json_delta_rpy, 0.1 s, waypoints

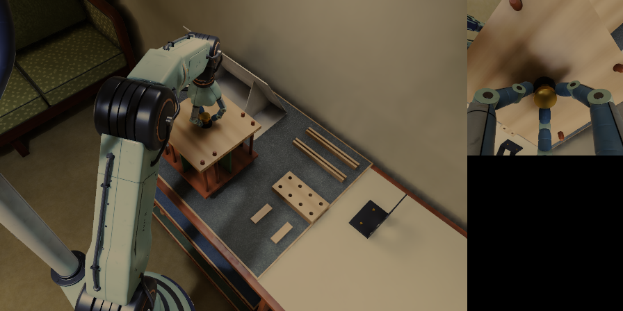R 462 303 1083, -2 3 -100, 96 27 -1, 35, tips 0 -27 146, 21 12 145, -22 12 145. Base. Camera 67 -246 1876, 38 41 -83, 73 -68 0

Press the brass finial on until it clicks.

{"arm": {"position": {"x": 0.1, "y": 0.1, "z": 0.2}, "grip": 0.32, "thumb": {"thumb_x": 0.0, "thumb_y": -3.9, "thumb_z": 0.6}, "index": {"index_x": 5.2, "index_y": 3.0, "index_z": 1.4}, "middle": {"middle_x": -5.1, "middle_y": 3.2, "middle_z": 0.7}}, "base": {"forward": 0.0, "left": 0.4, "turn_left": 0.0}}
